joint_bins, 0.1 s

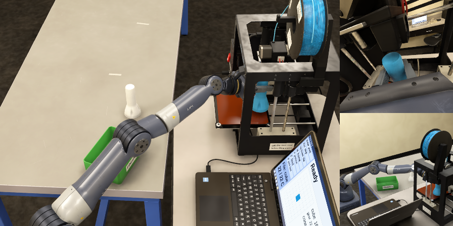R joints 50 66 14 -39 32 -140, 559 -703 200, 33 -91 -26, -94 -34 0, 38. Torso joints 432. Camera -753 -400 1260, 74 3 -67, 1 -100 -3

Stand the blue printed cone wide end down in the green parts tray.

128 126 131 127 127 130 68 128
